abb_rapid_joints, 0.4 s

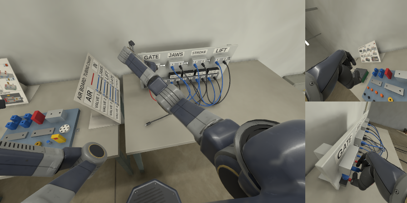R joints -5 72 -29 27 -17 -95 123, 719 -225 1038, 41 -9 -91, -20 -98 0, 10, tips 17 29 106, 18 64 107, 7 45 68, -10 42 59, -21 39 55. L joints -15 48 46 125 -22 -82 -25, 481 420 1208, 47 33 -82, -67 -47 -57, 9, tips 17 -30 106, 18 -65 108, 7 -43 74, -10 -40 66, -21 -39 59. Torso joints 658. Base. Head -20 50. Camera 107 -26 1514, 60 -22 -77, -34 -94 0
T_ROB_R: MoveAbsJ [-5.2,72.2,-28.7,27.3,-16.6,-94.6,123.4], vmax, fine, tool0;
T_ROB_R: g_MoveTo 10.4;
T_ROB_R: Set_thumb [17.3,29.1,106.3];
T_ROB_R: Set_index [17.7,64.4,107.3];
T_ROB_R: Set_middle [6.6,44.7,68.0];
T_ROB_R: Set_ring [-9.7,41.9,59.5];
T_ROB_R: Set_little [-21.4,39.4,55.0];
T_ROB_L: MoveAbsJ [-14.8,47.8,45.8,125.3,-21.8,-81.6,-24.7], vmax, fine, tool0;
T_ROB_L: g_MoveTo 9.3;
T_ROB_L: Set_thumb [17.1,-29.7,106.5];
T_ROB_L: Set_index [17.7,-64.7,107.5];
T_ROB_L: Set_middle [6.5,-43.2,74.3];
T_ROB_L: Set_ring [-10.0,-40.1,65.8];
T_ROB_L: Set_little [-21.3,-38.8,59.3];
Set_torso [657.7];
Set_base [0.0,0.0,0.0];
Set_head [-20.1,50.1];

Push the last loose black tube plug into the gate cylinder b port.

T_ROB_R: MoveAbsJ [-3.8,71.1,-28.8,35.1,-16.8,-99.9,120.6], vmax, fine, tool0;
T_ROB_R: g_MoveTo 9.9;
T_ROB_R: Set_thumb [17.3,29.3,106.6];
T_ROB_R: Set_index [17.6,64.7,107.1];
T_ROB_R: Set_middle [6.6,43.3,74.6];
T_ROB_R: Set_ring [-9.7,39.2,64.6];
T_ROB_R: Set_little [-21.3,39.1,59.3];
T_ROB_L: MoveAbsJ [-14.7,47.8,45.8,125.4,-21.9,-81.7,-24.7], vmax, fine, tool0;
T_ROB_L: g_MoveTo 9.0;
T_ROB_L: Set_thumb [17.0,-29.1,105.8];
T_ROB_L: Set_index [17.2,-63.8,107.5];
T_ROB_L: Set_middle [6.5,-43.6,74.0];
T_ROB_L: Set_ring [-10.1,-40.6,65.3];
T_ROB_L: Set_little [-21.0,-38.8,59.3];
